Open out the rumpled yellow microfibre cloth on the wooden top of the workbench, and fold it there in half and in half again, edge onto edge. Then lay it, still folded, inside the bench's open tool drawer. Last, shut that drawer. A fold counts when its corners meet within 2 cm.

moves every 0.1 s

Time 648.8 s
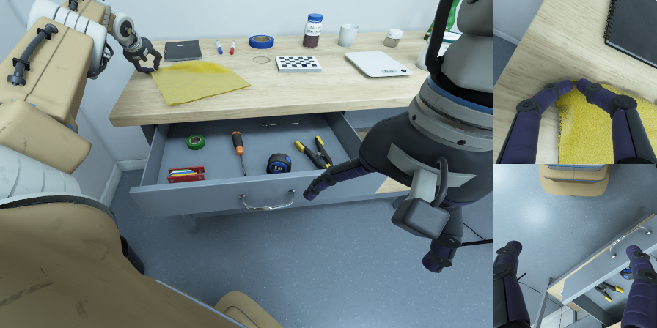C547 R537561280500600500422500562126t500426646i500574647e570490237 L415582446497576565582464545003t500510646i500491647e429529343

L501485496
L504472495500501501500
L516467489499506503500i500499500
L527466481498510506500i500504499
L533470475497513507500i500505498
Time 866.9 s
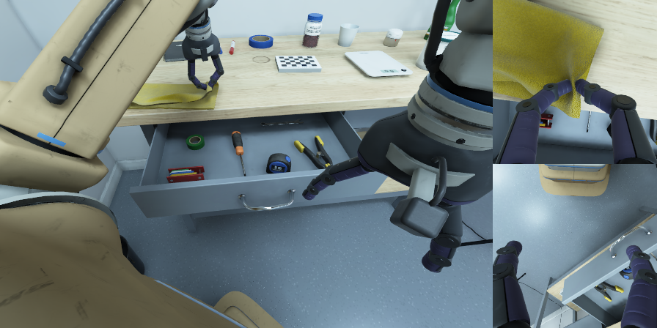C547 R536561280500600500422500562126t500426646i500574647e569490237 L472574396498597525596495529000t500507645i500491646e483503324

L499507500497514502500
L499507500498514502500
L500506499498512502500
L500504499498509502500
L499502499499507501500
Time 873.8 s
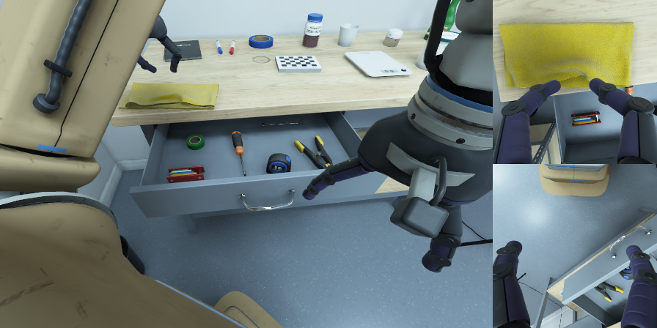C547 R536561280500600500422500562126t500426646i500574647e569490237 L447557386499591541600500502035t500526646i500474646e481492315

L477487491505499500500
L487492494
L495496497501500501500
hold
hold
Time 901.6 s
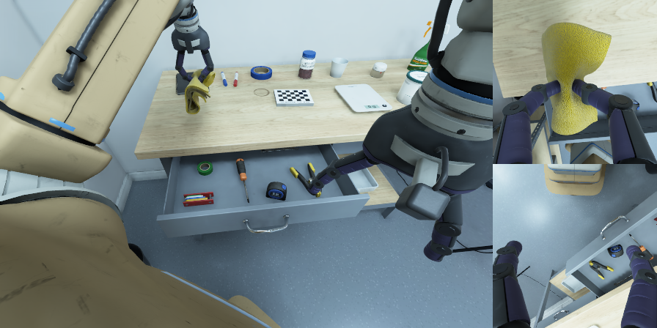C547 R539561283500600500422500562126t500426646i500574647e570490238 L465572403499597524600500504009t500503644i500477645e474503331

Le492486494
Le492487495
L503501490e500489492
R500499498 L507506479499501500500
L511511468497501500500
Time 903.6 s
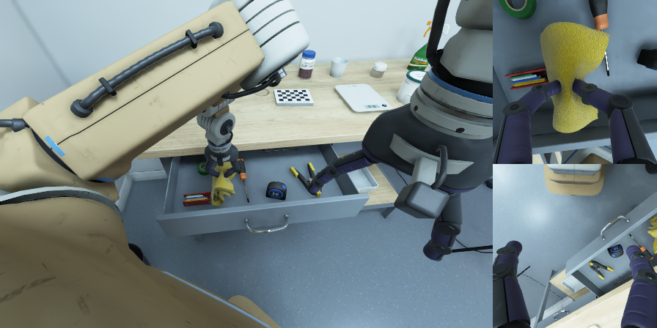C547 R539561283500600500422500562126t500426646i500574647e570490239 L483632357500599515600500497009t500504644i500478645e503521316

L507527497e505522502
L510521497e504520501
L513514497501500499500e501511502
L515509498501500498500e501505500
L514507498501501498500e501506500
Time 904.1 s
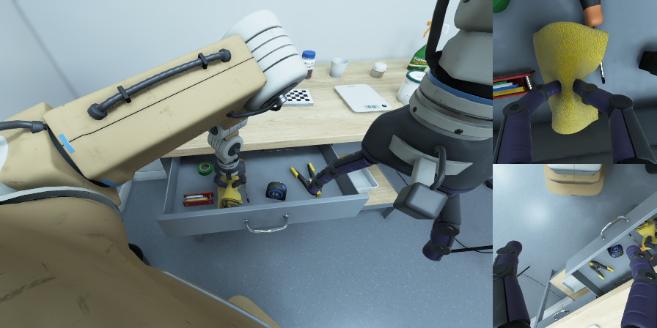C547 R539561283500600500422500562126t500426646i500574647e570490239 L489643357502598518600498498009t500504644i500478645e504529316

L513506498501501497500
L513506499501500496500
L511506498501500496500
L510506498501500496500
L510506498501500496500
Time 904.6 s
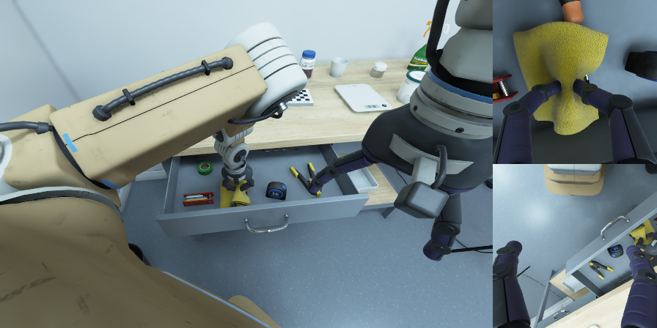C547 R539561283500600500422500562126t500426646i500574647e569490239 L495647356507598519600493497009t500504644i500478645e505532316

L507504499500500497500
L503501499
hold
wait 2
Lt500478486i500534484
Lt500491493i500523491
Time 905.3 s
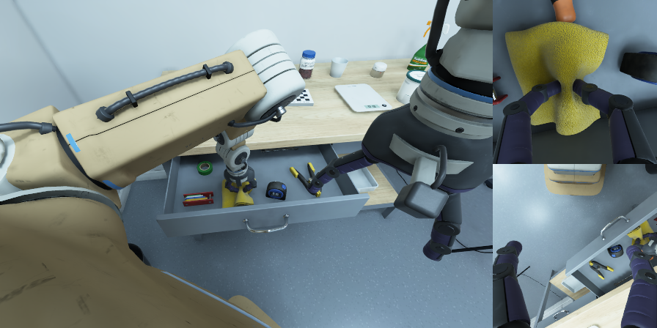C547 R539561283500600500422500562126t500426646i500574647e569490239 L498649356511598519599490497009t500504644i500478645e504533317

Lt500513500i500504499
Lt500524502i500491502
Lt500526501i500488502
Lt500521500i500486502
Lt500508500i500494501
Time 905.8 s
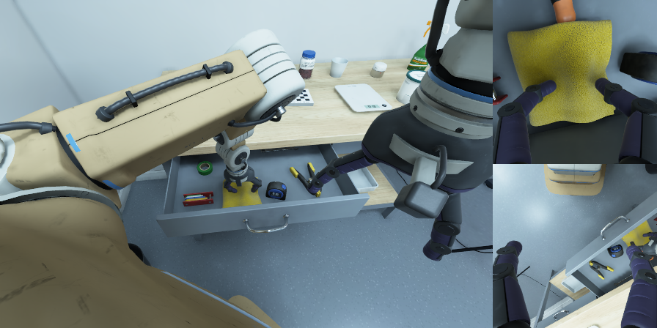C547 R539561283500600500422500562126t500426646i500574647e569490239 L498649356511598519599490497048t500533646i500469647e504533317

Lt500499500i500499500
hold
hold
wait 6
L500497499
L500491499499500500500
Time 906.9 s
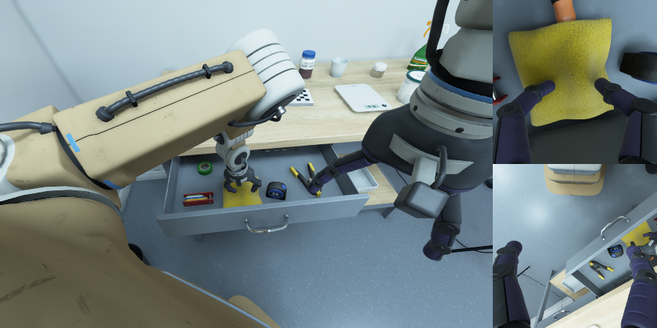C547 R539561283500600500422500562126t500426646i500574647e569490239 L498649356511598519599490497048t500533646i500468647e504533317

L500485499498500500500
L500482499498500500500
L500481499497501500500
L501479498496501500500
L502477497496500500500
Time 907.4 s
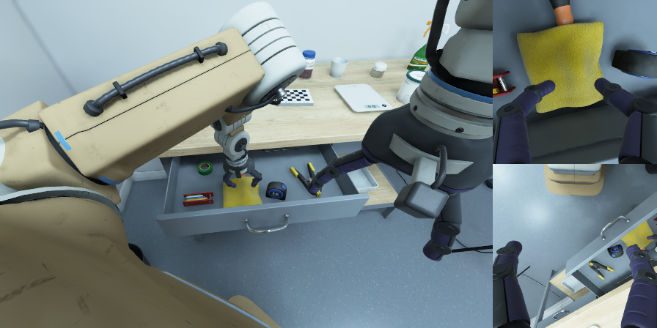C547 R539561283500600500422500562126t500426646i500574647e569490239 L498640356511598514599489497048t500533646i500468647e503526317

L505476492495500499500
L509474488494501498500
L511474486493501498500
L510476486493501498500
L506486491
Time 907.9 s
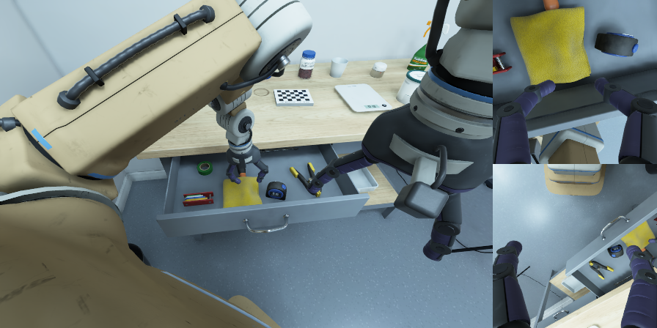C547 R539561283500600500422500562126t500426646i500574647e569490239 L502628351514599503599486497048t500533646i500468647e502515314

hold
hold
hold
hold
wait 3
R500498498
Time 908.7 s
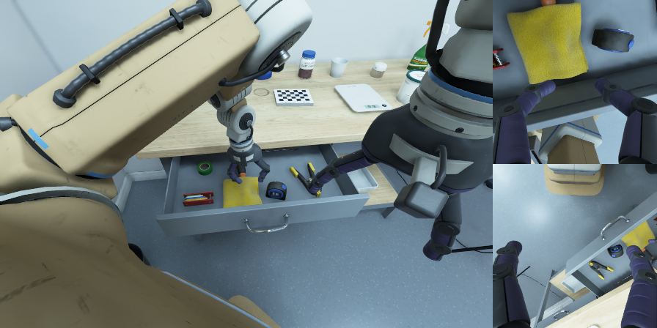C547 R539561283500600500422500562126t500426646i500574647e569490239 L503627350514599502599486497048t500533646i500468647e502515314

R500494498e500496501 L500494499e500497501
R500488498e500489501 L500487499e500490501
R500481498e500483501 L500480498e499483501
R500476498e498479499 L500475498e499478500
R500473498e496477498 L500472499e499477499
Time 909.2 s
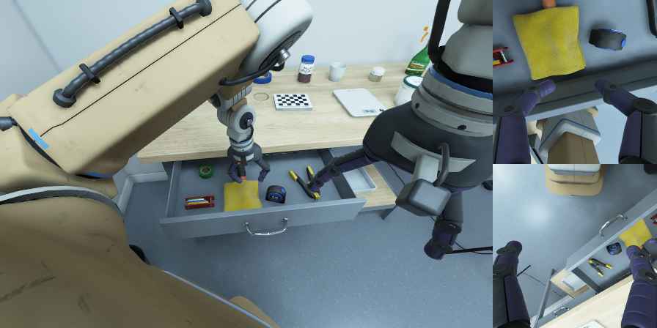C547 R539560283500600500422500562126t500426646i500574647e569490239 L503626350514599502599486497048t500533646i500468647e502514314

R500475498e497479499 L500475499e499479500
R500478498e499481501 L500478498e499481501
R500481499e500482501 L500480498e500482501
R500479499e500481500 L501479499e500481501
R500478498e500480500 L500478498e499481501
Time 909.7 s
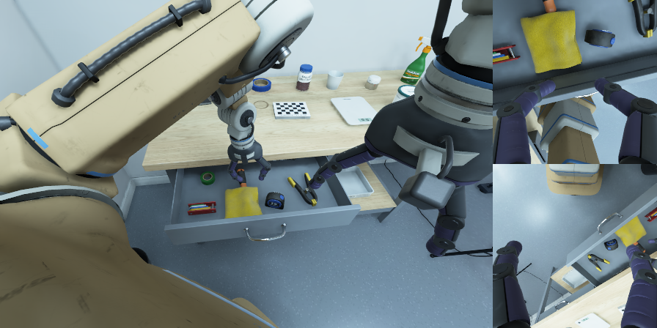C547 R539559284500600500422500562126t500426646i500574647e569489238 L503625351514599502599486497048t500533646i500468647e502514314

R500478497e500480500 L500477498e499480501
R501480497e500481501 L500479498e500482501
R501482498e501482502 L500481499e500484502
R500486499e503484503 L500485499e500486504
R500493498e502492503 Le500493503
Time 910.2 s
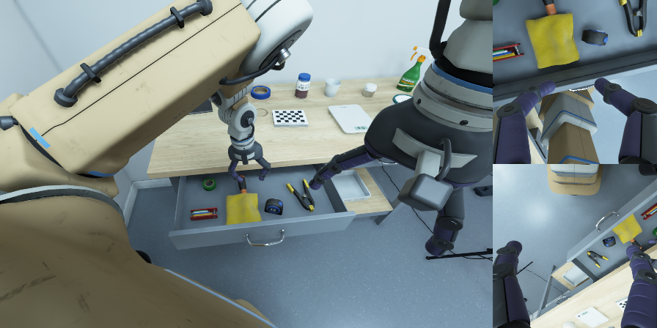C547 R539561284500600500422500562126t500426646i500574647e569490239 L504626351514599502599486497048t500533646i500468647e502515314

hold
L500498498
hold
hold
R500498498 L493505491500497499500t500497500i500504500
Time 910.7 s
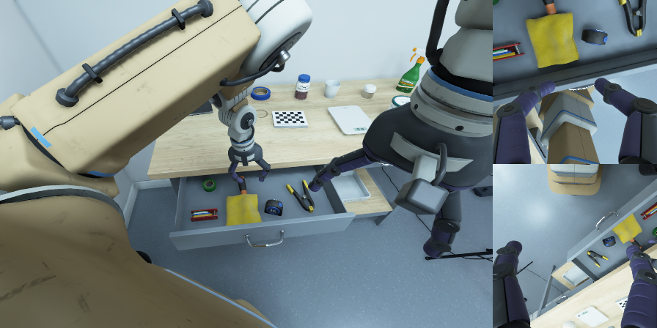C547 R539561284500600500422500562126t500426646i500574647e570490239 L504627351514599502599486497048t500533646i500468647e502515314

L486513484501494497500t500488500i500512500
L480520478501493494500t500488500i500512500
L476524473501491493500t500498500i500502500
L475526470501490493500t500493498i500512496
L476527469501491493500t500496500i500504500e496534516
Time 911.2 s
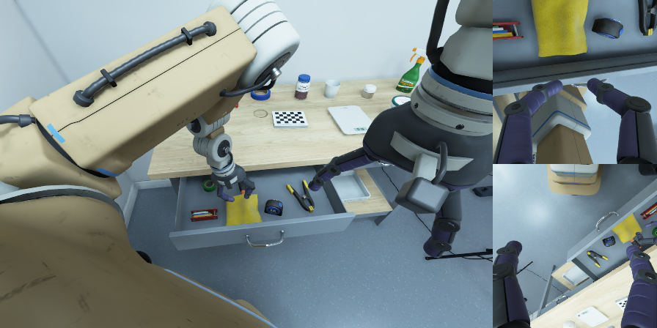C547 R539561284500600500422500562126t500426646i500574647e570490239 L493639339524597506596476511028t500523646i500478646e500523320

L479527468502492494500t500490497i500515495e499542511
L483526467502493496500t500482493i500525489e502544504
L488524468502494497500t500497499i500505499e502543498
L491523469502495497500t500507504i500489505e503544493
L493520473502496498500t500509504e504538489
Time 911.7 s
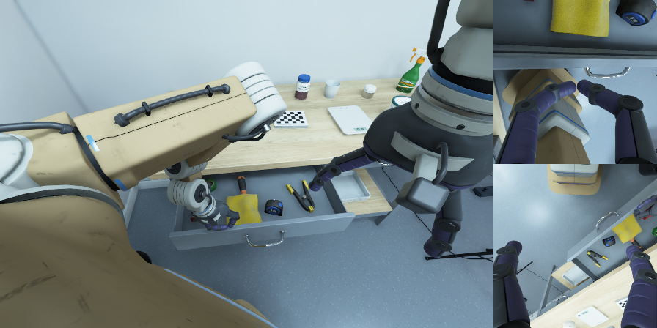C547 R539561284500600500422500562126t500426646i500574647e570490239 L485654323530595512592468523005t500513644i500491643e501547322

L495515479501498498500e503530490
L497508487
Lt500501500
L500498499500499500500
hold
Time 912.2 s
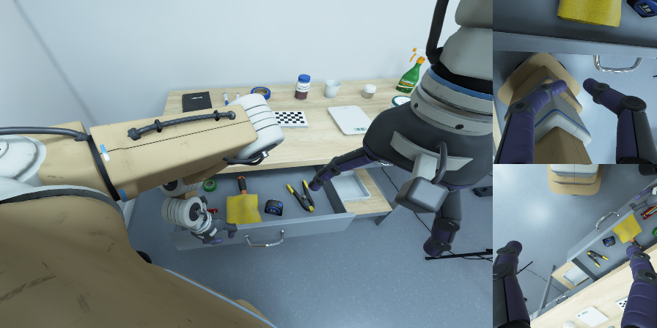C547 R539561284500600500422500562126t500426646i500574647e570490239 L483658318531594514591466524020t500518646i500482647e502555319

hold
L492505498502504499500
L482513497504508499500
L473519496506511499500
L470522496507512498500
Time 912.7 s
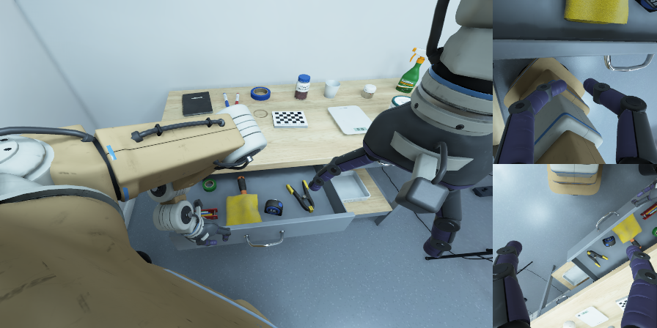C547 R539561284500600500422500562126t500426646i500574647e570490239 L477663317533593515593465514020t500519646i500482647e493565325

L473524498507510498500
L480525501506507499500
L490521504505503500500
L497514508505500500500e502508493
L499507511506499501500e508504491
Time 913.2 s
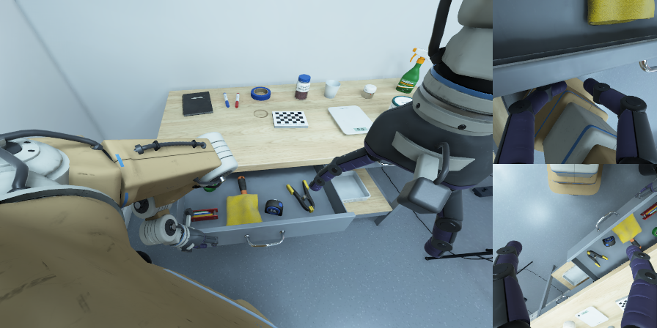C547 R540561284500600500422500562126t500426646i500574647e570490239 L468676319537591521593463500020t500519646i500482647e482580324

L498501513506499501500e510502491
L497498514506499501500e510500492
L497498517507499501500e509498494
L497498520508500501500e508497497
L497497520508500502500e507495498
